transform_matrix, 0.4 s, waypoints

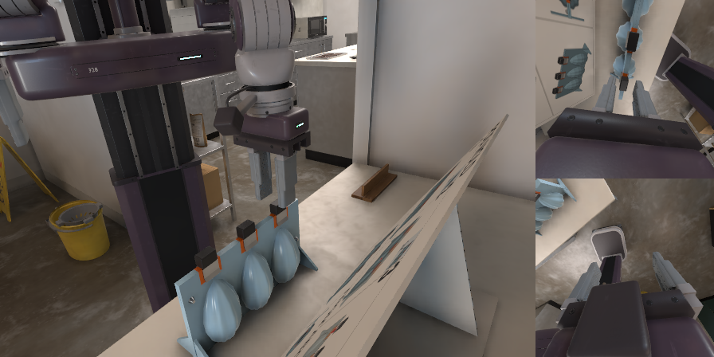R 331 -248 285, 0 0 -100, 0 -100 0, 94. L 424 85 158, 0 0 -100, -93 -38 0, 32. Base. Camera 801 -109 388, -81 40 -44, 47 88 -7
right matrix: 1.000 0.000 -0.002 0.331 0.000 -1.000 0.001 -0.248 -0.002 -0.001 -1.000 0.285; gripper: 0.094
left matrix: 0.376 -0.927 0.003 0.424 -0.927 -0.376 0.000 0.085 0.001 -0.002 -1.000 0.158; gripper: 0.032
base: 0.000 0.000 0.000

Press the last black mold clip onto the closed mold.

right matrix: 1.000 0.000 -0.001 0.331 0.000 -1.000 0.000 -0.248 -0.001 0.000 -1.000 0.285
left matrix: 0.375 -0.927 -0.002 0.419 -0.927 -0.375 0.005 0.055 -0.006 0.000 -1.000 0.209; gripper: 0.045
